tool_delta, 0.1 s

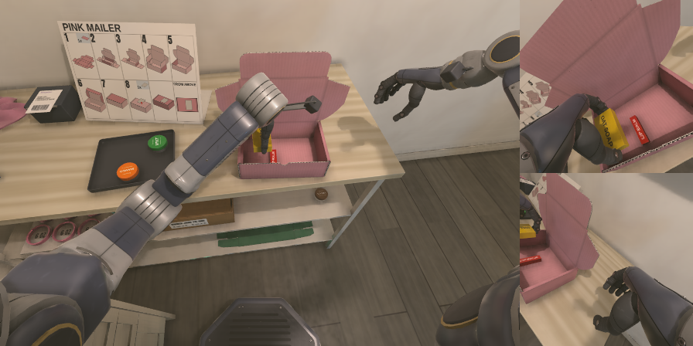R 336 414 492, -21 98 -1, -45 -9 89, 51, tips 15 14 124, 21 80 125, 4 80 125, -13 81 122, -28 83 109. L 7 467 440, 0 100 0, 9 0 -100, 69, tips 15 -3 124, 23 -87 126, 6 -87 125, -10 -43 56, -22 -42 51. Base. Head 0 55. Camera 593, 0 82 57, 100 0 0

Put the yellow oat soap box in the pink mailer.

R500500500500500500501t500500500i499500500m500499500r500500500l499501500 L555500502500500502485t501475499i499513500m500512499r500501500l500500500 B500500500
